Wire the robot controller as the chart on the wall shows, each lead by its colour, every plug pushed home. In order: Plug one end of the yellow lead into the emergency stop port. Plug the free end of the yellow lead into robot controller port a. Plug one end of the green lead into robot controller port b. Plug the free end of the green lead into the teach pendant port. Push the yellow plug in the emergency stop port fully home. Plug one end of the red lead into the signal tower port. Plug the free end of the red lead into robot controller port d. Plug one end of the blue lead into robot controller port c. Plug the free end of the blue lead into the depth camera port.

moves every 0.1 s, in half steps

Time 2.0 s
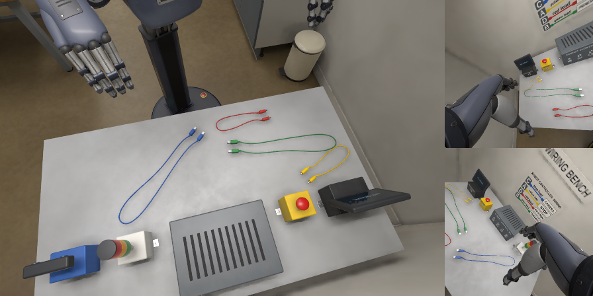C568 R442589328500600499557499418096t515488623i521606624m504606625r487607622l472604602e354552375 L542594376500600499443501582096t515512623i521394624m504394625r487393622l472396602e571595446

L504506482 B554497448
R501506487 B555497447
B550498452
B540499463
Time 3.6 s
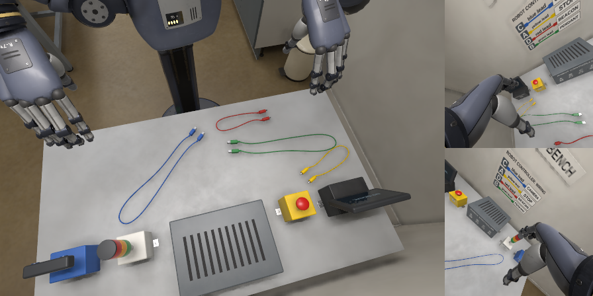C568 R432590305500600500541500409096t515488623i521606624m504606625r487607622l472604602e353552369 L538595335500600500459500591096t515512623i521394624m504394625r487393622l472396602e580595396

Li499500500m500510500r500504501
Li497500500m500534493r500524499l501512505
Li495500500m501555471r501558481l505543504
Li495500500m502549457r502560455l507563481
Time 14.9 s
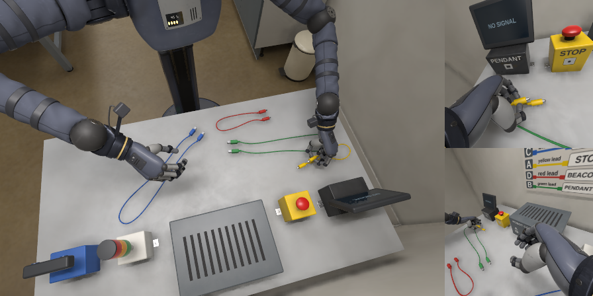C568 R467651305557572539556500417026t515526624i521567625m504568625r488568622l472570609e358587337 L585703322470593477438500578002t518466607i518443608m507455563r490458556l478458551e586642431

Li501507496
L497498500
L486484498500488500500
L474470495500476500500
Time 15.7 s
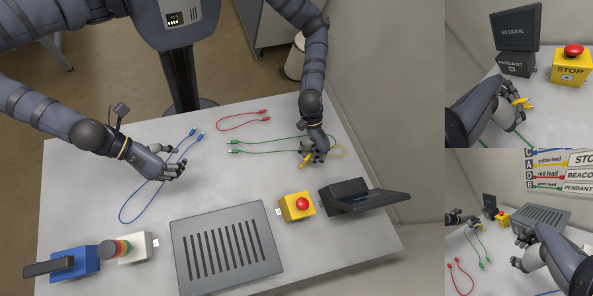C568 R467651305557572539556500417026t515526624i521567625m504568625r488568622l472570609e358587337 L576696320479592467417501555002t517466606i518443608m507455563r490457556l478458551e583647429

L462488488499464501500t501488494i503512493e476522464
L462490488500464500500t502487493i503513492
L460490487499464499500
L461494483497464500500
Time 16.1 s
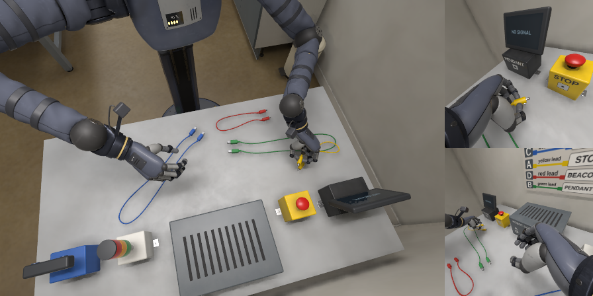C568 R467651305557572539556500417026t515526624i521567625m504568625r488568622l472570609e358587337 L568693316488591461405501531002t518466606i519444608m507455563r490457556l478458551e577652421

L461500480499464501500
L461504477499464501500t501489495i502511494
L464508471500464500500t500493497i501508496
L467510468499464499500t500494497i501507497
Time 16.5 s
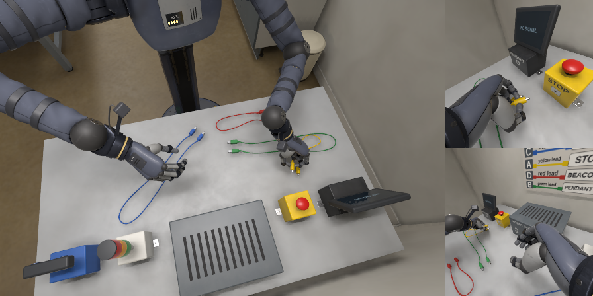C568 R467651305557572539556500417026t515526624i521567625m504568625r488568622l472570609e358587337 L561694311499591458400501505002t517466607i518443608m507455563r490457556l478458551e566657409

L472512465497464500500e443506435
L479514464499464501500
L486516459499464501500
L490520458499466499500i502508496
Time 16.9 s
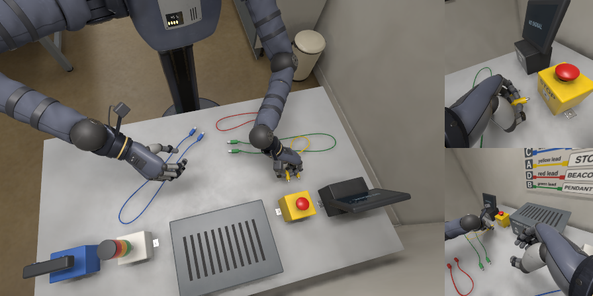C568 R467651305557572539556500417026t515526624i521567625m504568625r488568622l472570609e358587337 L557698303509590458402500478002t517466607i518443609m507455563r490457556l478458551e553658396

L498520462499476499500t501492496i502509495
L502518469500488500500t501491495i502510494
L504508482t501490494i502511493
Lt501488494i502512493
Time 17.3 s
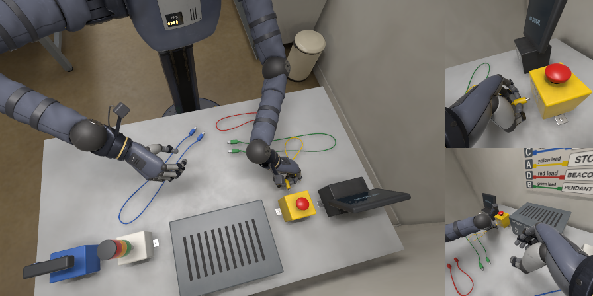C568 R467651305557572539556500417026t515526624i521567625m504568625r488568622l472570609e358587337 L557701297513590459405500470002t517466607i521444608m507455563r490457556l478458551e545655387

L500500500t501490495i501511494
Lt501494497i498507497
Li499506497
hold
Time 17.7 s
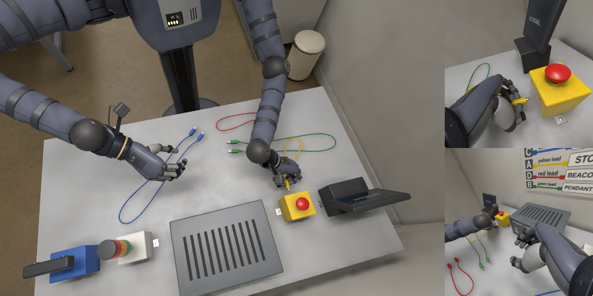C568 R467651305557572539556500417026t515526624i521567625m504568625r488568622l472570609e358587337 L557701297513590459405500470002t517466607i519443609m507455563r490457556l478458551e545655387

hold
L506498494500496500500
L510498487501494501500
L505498486
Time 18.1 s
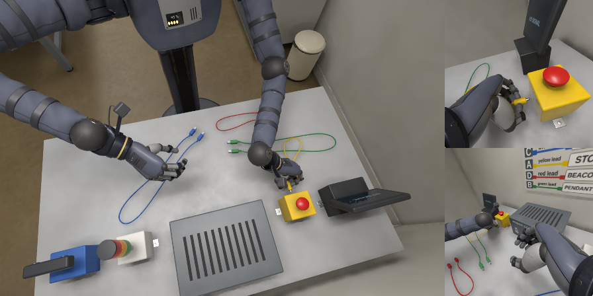C568 R467651305557572539556500417026t515526624i521567625m504568625r488568622l472570609e358587337 L558701295513591460405500468002t517466607i520443609m507455563r490457556l478458551e544654386

L501502490
L503500494
L503498494
L500498494
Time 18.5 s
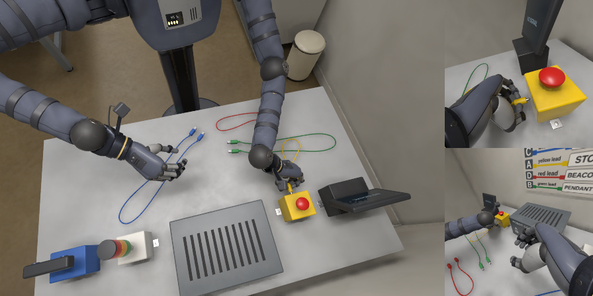C568 R467651305557572539556500417026t515526624i521567625m504568625r488568622l472570609e358587337 L559701294513591460405500468002t517466607i520443609m507455563r490457556l478458551e542653384

L500500494
L501500493
L501500493
Lt502493496i501508495
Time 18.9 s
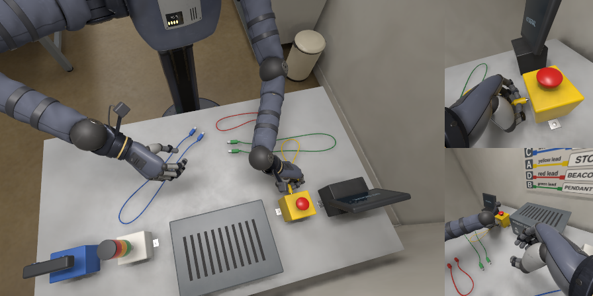C568 R467651306557572539556500417026t515526624i521567625m504568625r488568622l472570609e358587337 L559701293513591460405500467002t517466607i520443609m507455563r490457556l478458551e541652383

Lt503492496i501510494
Lt503490495
Lt502489494i501512493
Lt503488494
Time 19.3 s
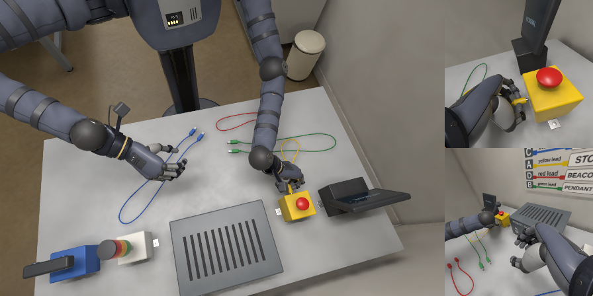C568 R467651305557572539556500417026t515526624i521567625m504568625r488568622l472570609e358587337 L559701293514591460405500467002t517466606i523443608m507455563r490457556l478458551e541652383

Lt503485492i501515490
L498498490500500500500t502483490i497516489
L498498487
L502496486t504483490i501517489
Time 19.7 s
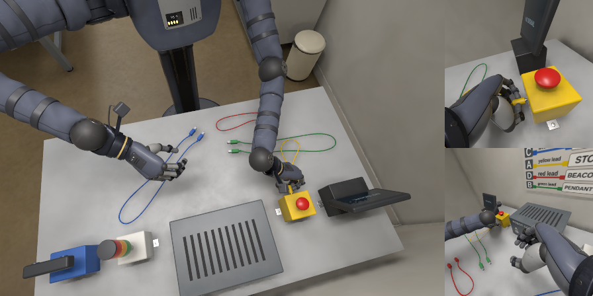C568 R467651306557572539556500417026t515526624i521567625m504568625r488568622l472570609e358587337 L559701292514591460406500467001t515465606i520443608m507455563r490457556l478458551e541651382

L505496486
L502498483
L500502480
L502502480
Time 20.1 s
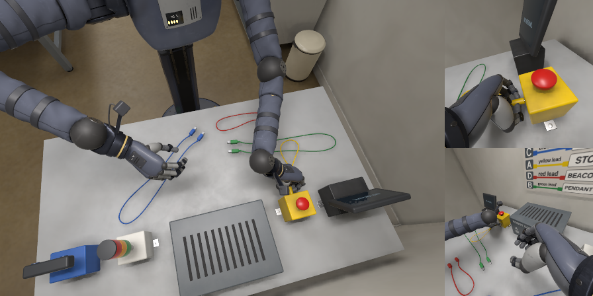C568 R467651306557572539556500417026t515526624i521567625m504568625r488568622l472570609e358587337 L559701290514591460406500467001t513465606i519443608m507455563r490457556l478458551e539650380

L504502484
L504498487
L502496486
hold
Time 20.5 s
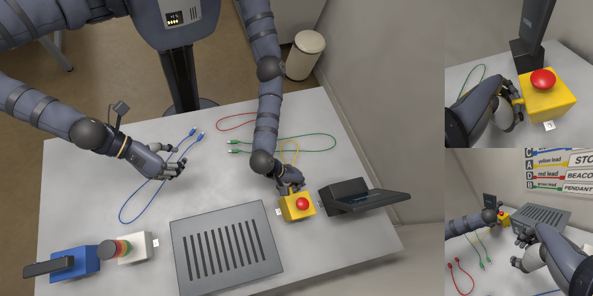C568 R467651306557572539556500417026t515526624i521567625m504568625r488568622l472570609e358587337 L559701290514591460406500467001t513465606i519443608m507455563r490457556l478458551e539649380

hold
hold
L501498493t506486492i503515490m500500501r500500501l500500501
L500498497t505494497i501505495m500501505r500500503
L501500499t504504501i499493499m500501509r500501505l501502505
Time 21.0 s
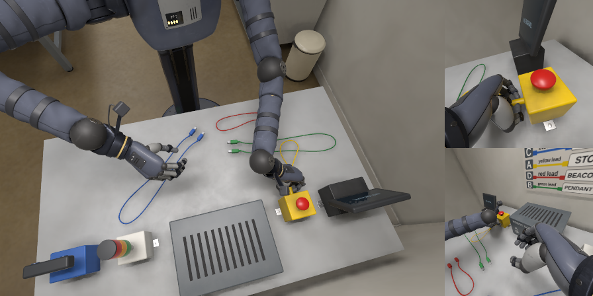C568 R467651306557572539556500417026t515526624i521567625m504568625r488568622l472570609e358587337 L559701290514591460406500467001t514465606i519443608m507455564r490457557l478458551e539650380

L501500499t503507501i498489500m500499507r500502505l501503507
L499500507t503509501i499489501m500500504r500501504
L496500518i499494501m500500502l500501504
L496502527i500499500m500501503r500500502
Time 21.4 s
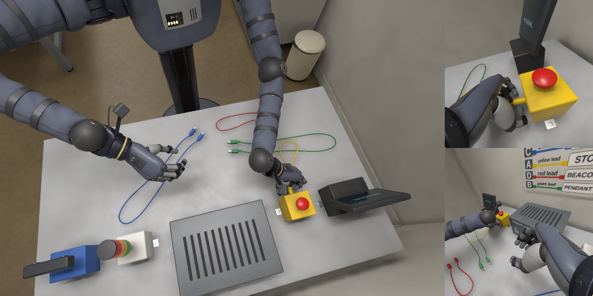C568 R467651305557572539556500417026t515526624i521567625m504568625r488568622l472570609e358587337 L559701292514591460405500467015t517474606i517432608m507456572r490458562l479461558e541652382

L496502527r500500502
L498502517t500499500r500500502e514506511
Lr500500502
L499500499r500501501
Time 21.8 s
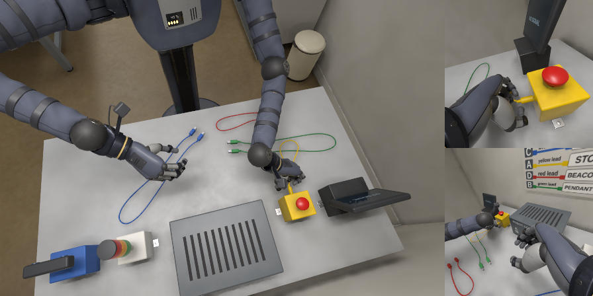C568 R467651305557572539556500417026t515526624i521567625m504568625r488568622l472570609e358587337 L558701295514591460405500467014t518474606i517432608m507456574r490458564l478461559e543653385

Lr500501501
Lr500501501
L503498494
L502498486
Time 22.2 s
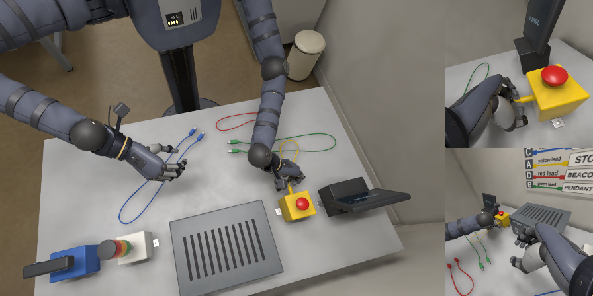C568 R467651305557572539556500417026t515526624i521567625m504568625r488568622l472570609e358587337 L558701295514591460406500467014t518473606i517432608m507456574r490460566l478461559e543653384

L502498483
L501498484
L501498490
hold
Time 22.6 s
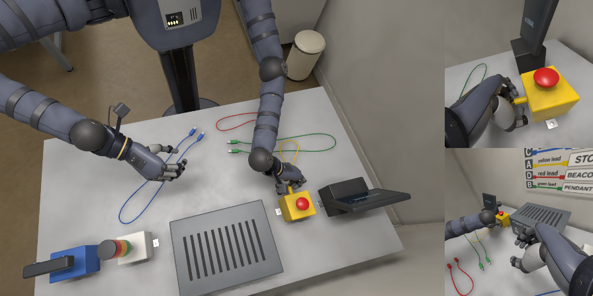C568 R467651305557572539556500417026t515526624i521567625m504568625r488568622l472570609e358587337 L559701291514591460406500467014t518473606i517432608m507456574r490460566l478461559e541651382

hold
hold
Lt500495500i501505500
hold
Lt500496500i500505500
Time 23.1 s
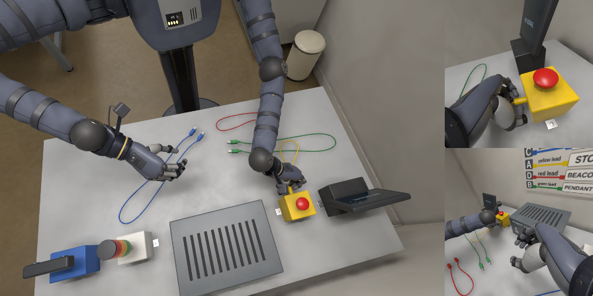C568 R467651305557572539556500417026t515526624i521567625m504568625r488568622l472570609e358587337 L559701291514591460406500467009t518470607i518436608m507456574r490460566l478461559e541651382

Li500505500
Lt500499500i500505500
Lt500499500i501505500
Lt500497500i500501500
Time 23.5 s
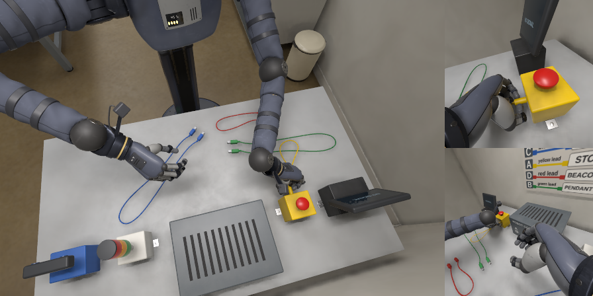C568 R467651305557572539556500417026t515526624i521567625m504568625r488568622l472570609e358587337 L559701291514591460406500467004t518468607i518441608m507456574r490460566l478461559e541651382

L500500500t500496500i500499500
Lt500499499i500503499
Lt501495497i502508496m500500498r500500498l501499498
Lt501491494i502513493m500500497r500500497
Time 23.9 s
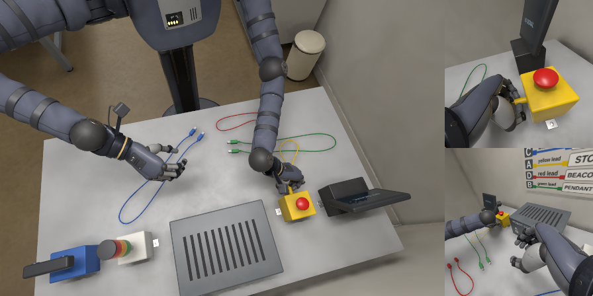C568 R467651305557572539556500417026t515526624i521567625m504568625r488568622l472570609e358587337 L559701291514591460406500467002t518466606i518442608m507456574r490460565l479461559e541651382

Lt501489494i502512493m500500497l501500497
Lt501488494i502512494m500500497r500500497l500500498
Lm500500497r500500497l500500498
Lm500500497l500500498
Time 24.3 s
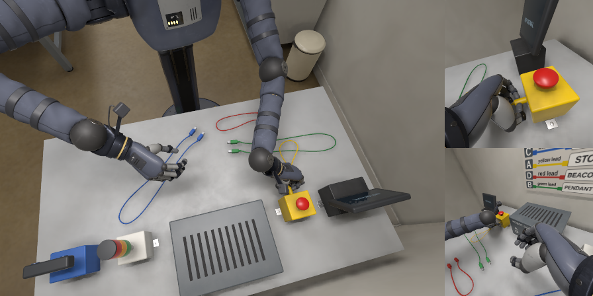C568 R467651305557572539556500417026t515526624i521567625m504568625r488568622l472570609e358587337 L559701291514591460405500467001t518466606i518443608m507456570r490460562l479460556e541651382

Lm500500497r500500497l501499498
hold
L500500497t501484491i503515491m500500497r500499497l500499498
L500500494t502484490i504515490m500500497l500500498
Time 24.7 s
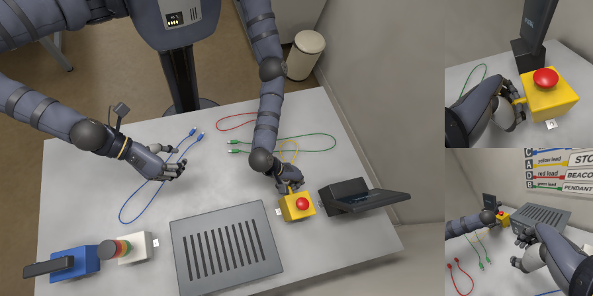C568 R467651305557572539556500417026t515526624i521567625m504568625r488568622l472570609e358587337 L559701291514591460406500467001t518466606i519443608m507456566r490459558l479459553e541651381

L501500490t502483490i504517489m500500497l500500498
L504498487m500499498r499499498l500499498
L504498487
L501502484
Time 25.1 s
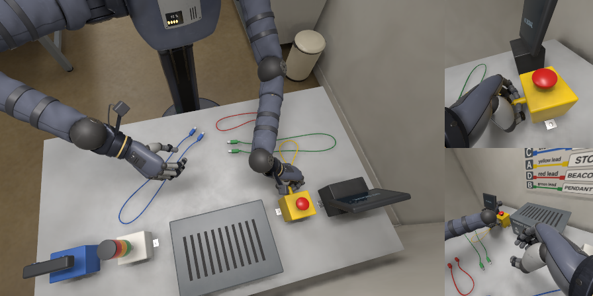C568 R467651306557572539556500417026t515526624i521567625m504568625r488568622l472570609e358587337 L559701291514591460406500467001t516465606i518443608m507455563r490458556l478458551e540650381

L501504482i504517489r500498499
L505504483
hold
L504502484500500500500
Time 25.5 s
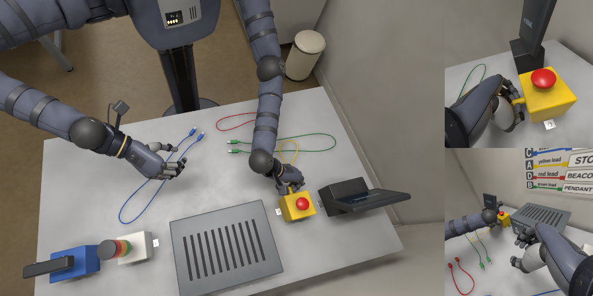C568 R467651306557572539556500417026t515526624i521567625m504568625r488568622l472570609e358587337 L559701290514591460406500467001t515465605i518443608m507455563r490457556l478458551e539649380

L504500484
hold
hold
L501500490t505486493i503515491r500500501l500500501
L500500497t504495499i501505496m500501504r500502504l501502502
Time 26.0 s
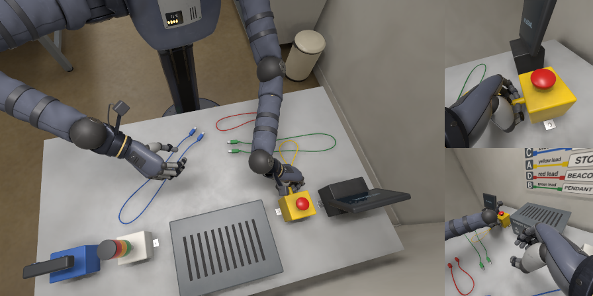C568 R467651306557572539556500417026t515526624i521567625m504568625r488568622l472570609e358587337 L559701290514591460406500467001t514465605i518443608m507455563r490457556l478458551e539650380

Lt503505500i500494499m500500506r500502507l501502505
L499500499t502508501i498490499m500502508r500502508l501502507
L496500504t502509502i499489500m499501507l500501506
L492502517t500506501i499493501m499500505r500501503
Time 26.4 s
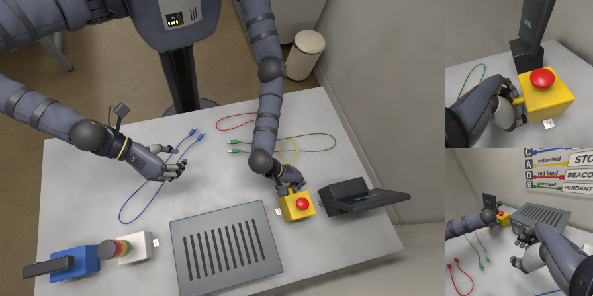C568 R467651305557572539556500417026t515526624i521567625m504568625r488568622l472570609e358587337 L558701290514591460406500467012t517472606i517434607m507457571r490459564l479461558e540650381

L495502523t500502500i500498501r500500502l500500502
L496500521i500501500r500500501
R503500500 L499502513r500500501
L499502504
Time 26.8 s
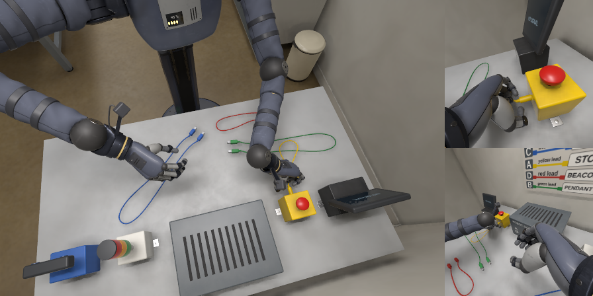C568 R467651305557572539556500417026t515526624i521567625m504568625r488568622l472570609e358587337 L558701294514591460406500467015t517474606i517432608m506456574r490459566l479461560e542653384

R499500499 L497500500
hold
L499498499
L504498493
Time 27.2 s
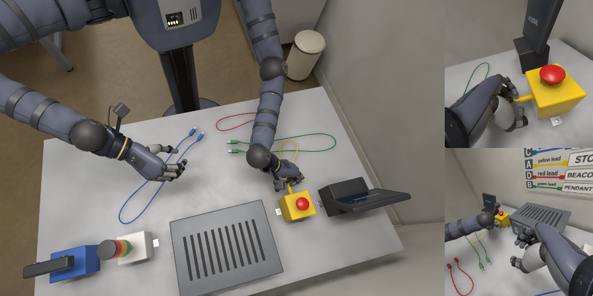C568 R467651305557572539556500417026t515526624i521567625m504568625r488568622l472570609e358588337 L557701294514591460406500467015t517474606i517432608m506456574r490460566l479461560e542653384

L507500487
L507500487
L505500489
hold
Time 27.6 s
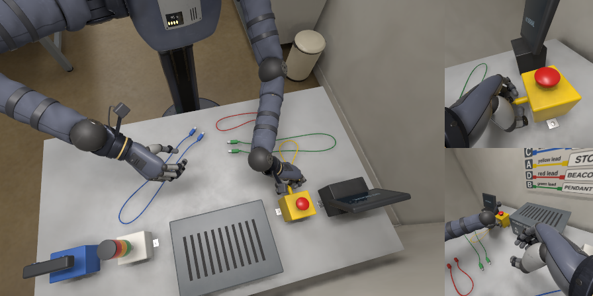C568 R467651305557572539556500417026t515526624i521567625m504568625r488568622l472570609e358588337 L559701292514591460406500467015t517474606i517432608m506456574r490460566l479461560e540651382

hold
hold
Lt500495500i500505500
hold
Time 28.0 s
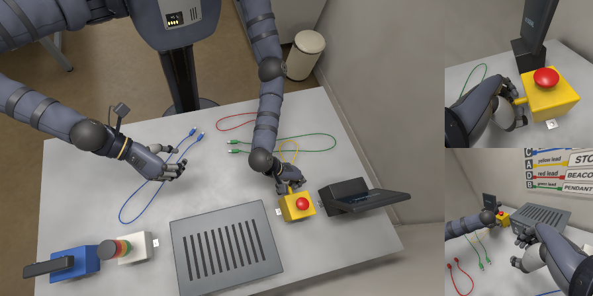C568 R467651305557572539556500417026t515526624i521567625m504568625r488568622l472570609e358588337 L559701292514591460406500467012t517472607i517434608m506456574r490460566l479461560e540651382

hold
Li500505500
Lt500499500i500505500
Lt500498500i500505500
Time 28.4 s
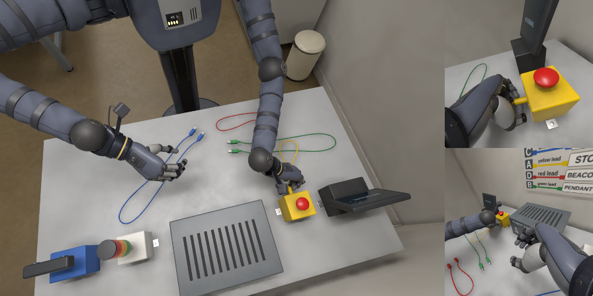C568 R467651305557572539556500417026t515526624i521567625m504568625r488568622l472570609e358588337 L559701292514591460406500467006t517469607i518439608m506456574r490460566l479461560e540651382

Lt501497500i501505500
Lt501497500i501505500
Lt500500499i500501499
Lt500496498i501506497m500500499r500500499l500500499
Lt501491495i502510494m500500497r500500497l501500497
Lt501487494i502513493
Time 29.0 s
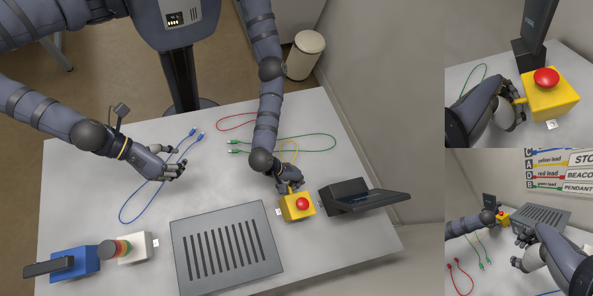C568 R467651305557572539556500417026t515526624i521567625m504568625r488568622l472570609e358588337 L559701292514591460406500467002t518467606i519443608m506456573r490460565l479461559e540651382

Lm500500497r500500497
Li502512493m500500497r500500497l501500497
Lt502488494m500500497
Lm500500497r500500497
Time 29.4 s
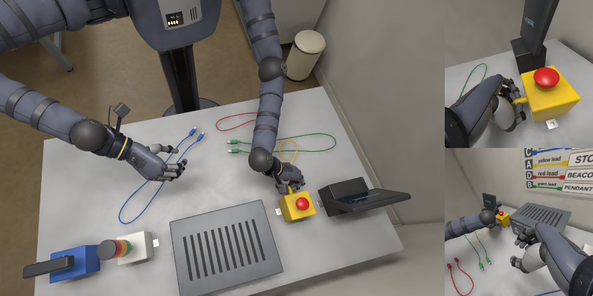C568 R467651305557572539556500417026t515526624i521567625m504568625r488568622l472570609e358588337 L559701292514591460406500467001t518466606i522443608m506456569r490460561l480461555e540651382

L500498497t501488494m501500497r500500497l500500498
R500500500
Lt501487493i499513492m500500497r500499497l500499498
hold
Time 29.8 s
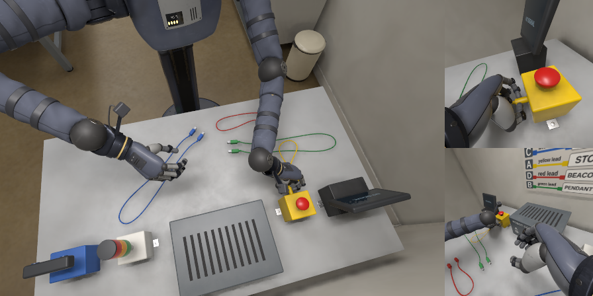C568 R467651305557572539556500417026t515526624i521567625m504568625r488568622l472570609e358587337 L559701292514591460406500467001t518466606i521443608m507456565r490460558l479461553e540651382

hold
Li503513493m500499498r499499499l500499499
L501500499t502484491i503516491
L501500496t503483490i504516490r499499499
L503498491r500499499l500499499
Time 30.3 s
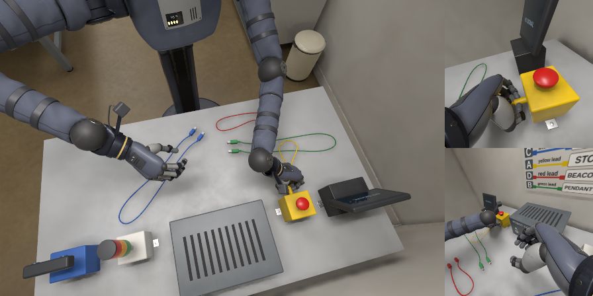C568 R467651306557572539556500417026t515526624i521567625m504568625r488568622l472570609e358587337 L559701291514591460406500467001t516466606i518443608m506455562r490458557l479459551e540651381

L507498490t503483490i504517489
L507498487
L501502484
L502504483
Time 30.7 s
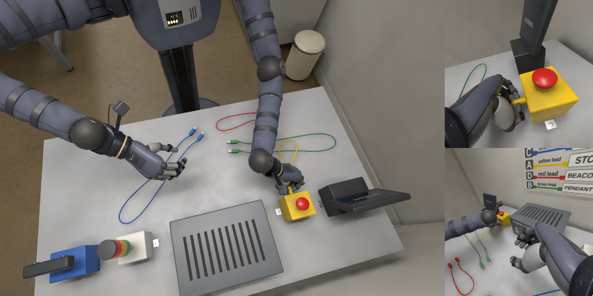C568 R467651306557572539556500417026t515526624i521567625m504568625r488568622l472570609e358587337 L559701291514591460406500467001t515465606i518443608m506455562r490458556l478458551e539650380

L507504481
L508502483
L505500483
L505498483
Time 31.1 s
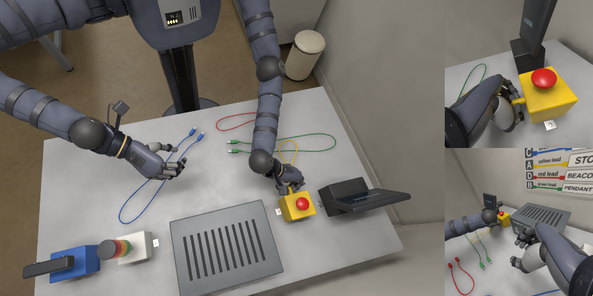C568 R467651306557572539556500417026t515526624i521567625m504568625r488568622l472570609e358587337 L559701291514591460406500466001t514465605i519443608m506455562r490458556l478458551e538650380

hold
hold
hold
L503502491t505486493i503514492m500500501r500499500l500500501
L501502499t505494498i501505496m500501505r500501504l501501503
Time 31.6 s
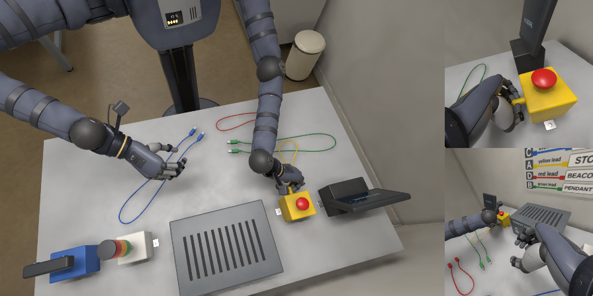C568 R467651306557572539556500417026t515526624i521567625m504568625r488568622l472570609e358587337 L559701291514590460406500467001t514465606i518443608m506455563r490457556l478458551e539650380

L501504499t503505500i499493499m500502508r500502508l501502507
L501504499t503508502i499489500m500500506r500501506l500502504
L499502504t502509502i498489501m500500504r500501503l500501502
L495500514t501506501i499494501m500500502r500500502l500500502
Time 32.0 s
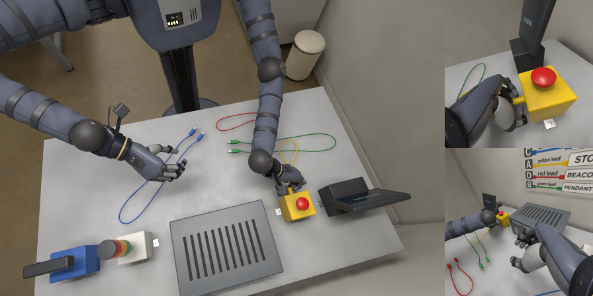C568 R467651305557572539556500417026t515526624i521567625m504568625r488568622l472570609e358587337 L558701291514591460406500467014t517473607i517432608m506456570r490459563l478461556e539651381

L496498521t500502499i500499500m500500504r500500503
L496498521e517508514
R501500501 L498500514r500500502l500500502
R500500500 L497500503m500500501
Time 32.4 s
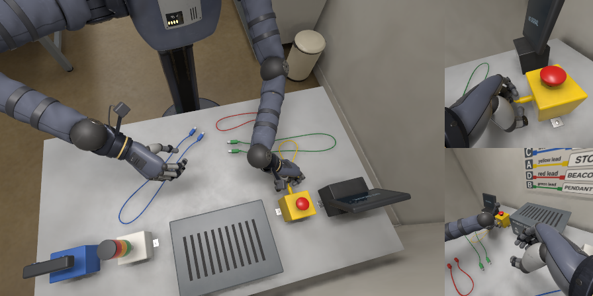C568 R467651305557572539556500417026t515526624i521567625m504568625r488568622l472570609e358587337 L558701295514591460406500467015t517474606i517432608m506456574r490459566l478460559e542653384

hold
hold
R469520487500512500500 L499500501
R437542476500524500500 L499500501
